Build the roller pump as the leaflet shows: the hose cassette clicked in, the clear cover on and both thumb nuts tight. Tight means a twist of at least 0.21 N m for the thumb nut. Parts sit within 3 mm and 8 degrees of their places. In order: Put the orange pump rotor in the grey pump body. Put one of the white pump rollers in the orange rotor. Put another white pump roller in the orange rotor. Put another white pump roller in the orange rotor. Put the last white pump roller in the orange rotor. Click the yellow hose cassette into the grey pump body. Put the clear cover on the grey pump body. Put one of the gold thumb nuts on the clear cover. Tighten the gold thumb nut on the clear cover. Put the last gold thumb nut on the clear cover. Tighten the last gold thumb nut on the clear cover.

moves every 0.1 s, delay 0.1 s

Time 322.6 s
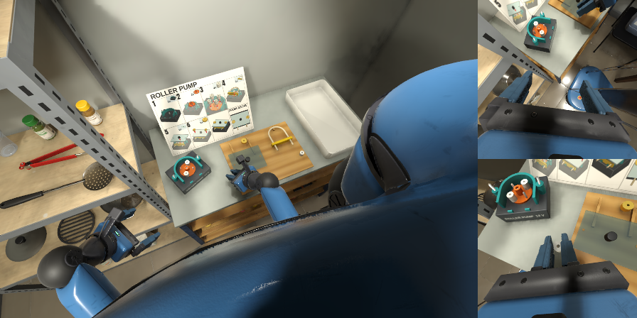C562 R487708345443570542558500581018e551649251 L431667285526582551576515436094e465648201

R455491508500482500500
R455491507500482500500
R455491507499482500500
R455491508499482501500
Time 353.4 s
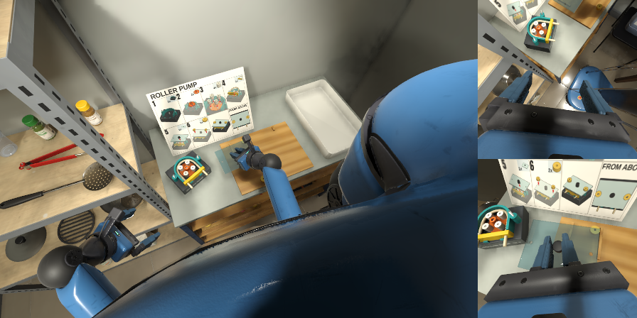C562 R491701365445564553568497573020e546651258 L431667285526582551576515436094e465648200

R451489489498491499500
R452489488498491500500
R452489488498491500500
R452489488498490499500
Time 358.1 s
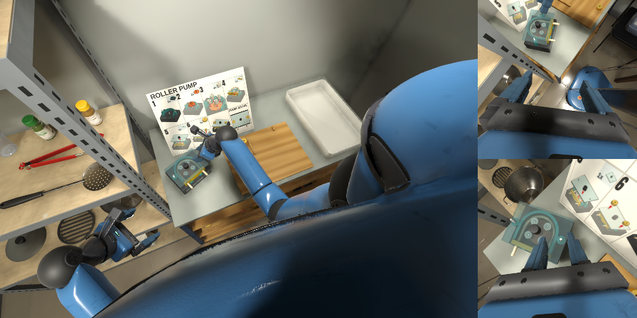C562 R461702365447584511519499598039e532650289 L431667285526582551576515436094e465648200

R534508520498487487500
R534507521499487487506
R534506521499487487500
R534507522500487487500
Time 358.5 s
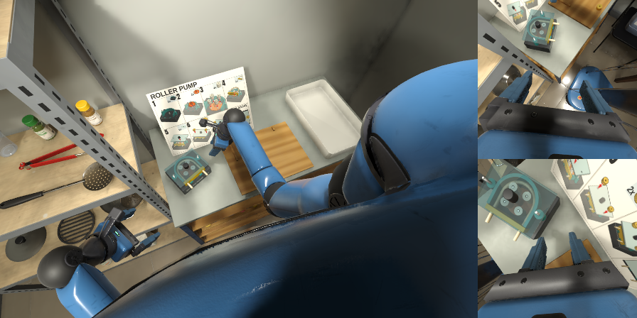C562 R476705374463593500499500600045e529647301 L431667285526582551576515436094e465648201

R534507523501487487500
R535506522502487487504
R535505522502487487500
R535506522503488487500
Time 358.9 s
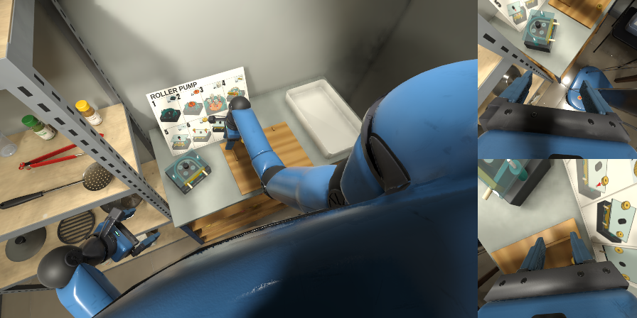C562 R492708384482598496478500598049e528642311 L431667285526582551576515436094e465648200

R533508522504488488500
R531511521503489489500
R522513515503492492500
R512513509502495495505
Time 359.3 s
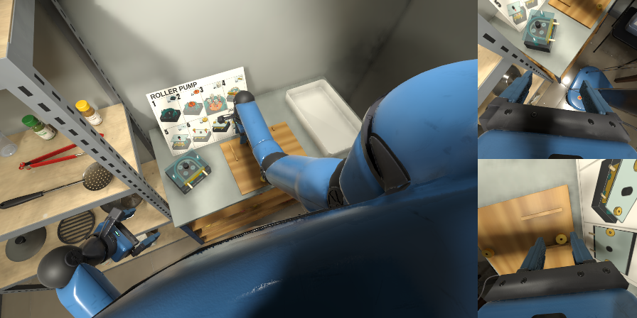C562 R505713392498600499463500593049e528639318 L431667285526582551576515436094e465648200

R505508504
hold
hold
R500499499501500500505
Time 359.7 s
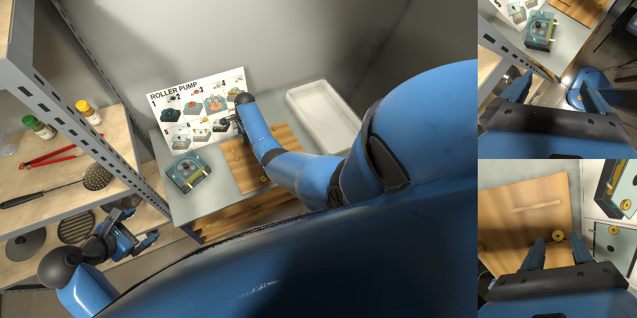C562 R506715394500600500461500592054e528638319 L431667285526582551576515436094e465648200

hold
hold
hold
R499509500500500500492
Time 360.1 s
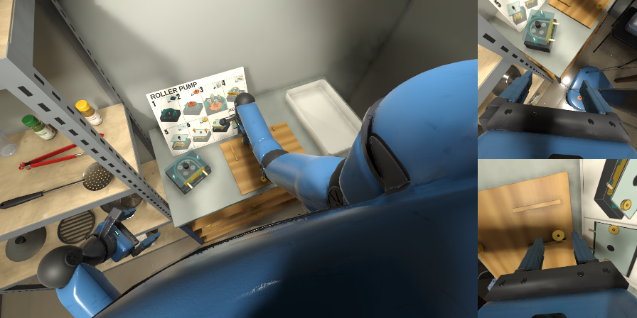C562 R506715394500600500461500592054e528638319 L431667285526582551576515436094e465648200

R499517500500500500488
R499517500
R499515500500500500497
R500512500
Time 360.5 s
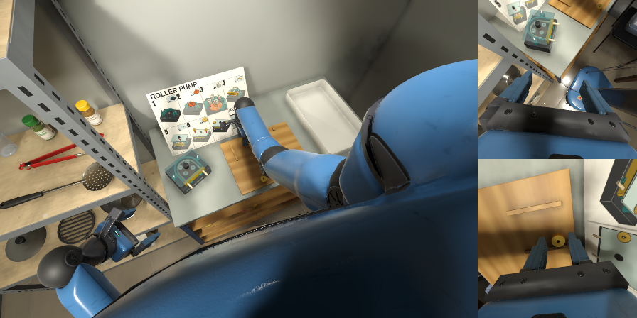C562 R506722394500600500461500592039e527636321 L431667285526582551576515436094e465648200

R500509500
R500505500
hold
hold
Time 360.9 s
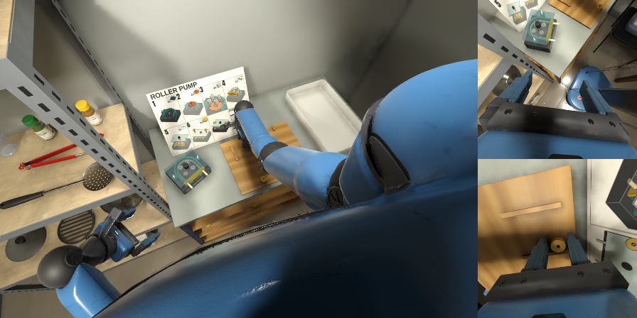C562 R506725394500600500461500592039e527635323 L431667285526582551576515436094e465648200

R500499500500500500460
hold
hold
hold
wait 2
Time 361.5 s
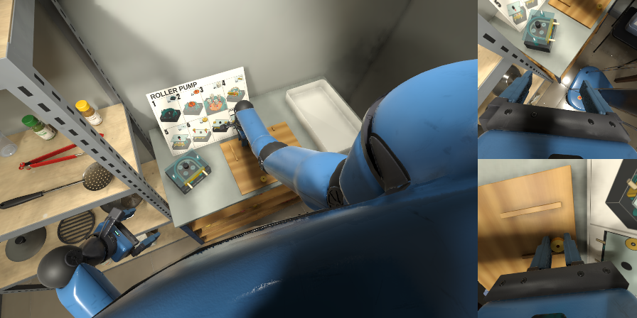C562 R506725394500600500461500592026e527635323 L431667285526582551576515436094e465648200

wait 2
R499487499500497500500
R496475497500491500500
R487477490500474500500
R479484483500458500500
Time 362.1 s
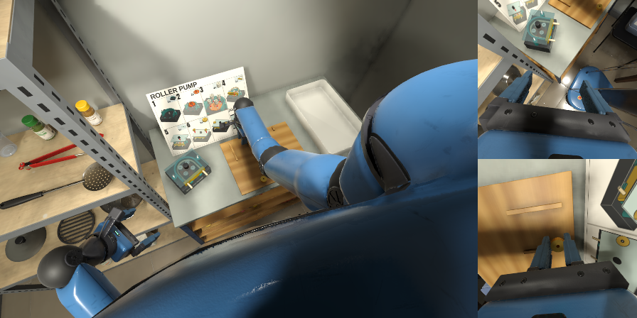C562 R504718393500600500450500587026e527638318 L431667285526582551576515436094e465648200

R476488481499452500500
R476490482499451500500
R476491482500450500500
R476492482500450500500
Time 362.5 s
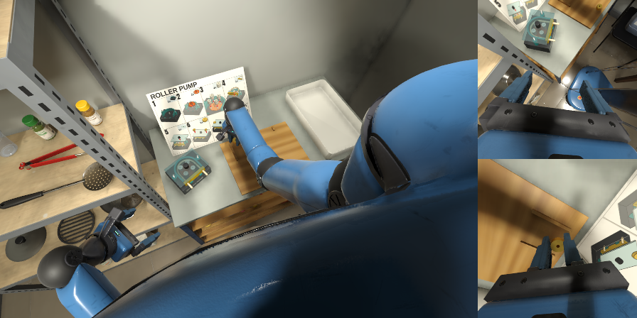C562 R494713385500600500405500530026e524642311 L431667285526582551576515436094e465648201

R476491482500450500500
R476491481500450500500
R476491481499451500500
R476491482499451500500
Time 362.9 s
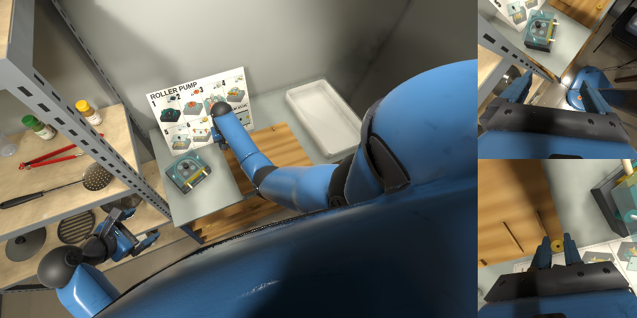C562 R483709376500600500411500455026e521643307 L431667285526582551576515436094e465648200

R476491482500450500500
R476491482500450500500
R476491482500450500500
R476491482500451500500
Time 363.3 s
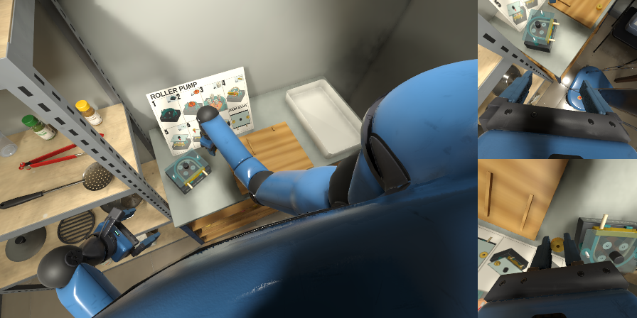C562 R472705368500600500467500406026e518643303 L431667285526582551576515436094e465648200

R476491481500451500500
R476491482500450500500
R476491482499450500500
R476491482499451500500
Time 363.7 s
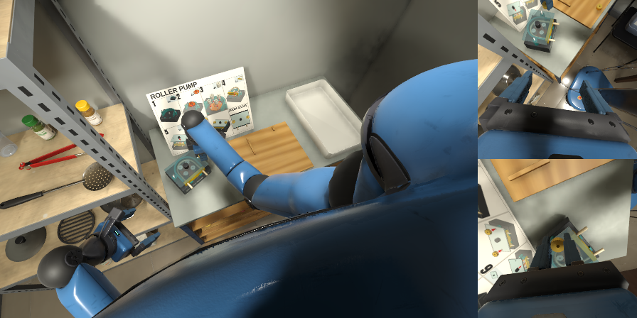C562 R461701360501600501542500409026e514643301 L431667285526582551576515436094e465648200

R476491482500450501500
R476491482500450501500
R476491482500450500500
R476491482500450500500
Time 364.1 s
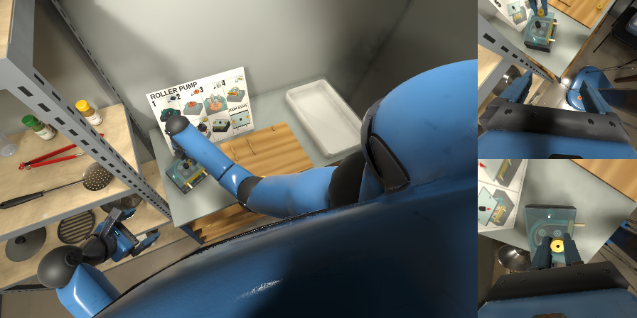C562 R450697352500600500593500464026e510642299 L431667285526582551576515436094e465648200

R475493482500450500500
R475496482500451500500
R477504483500453500500
R480512485499458500500
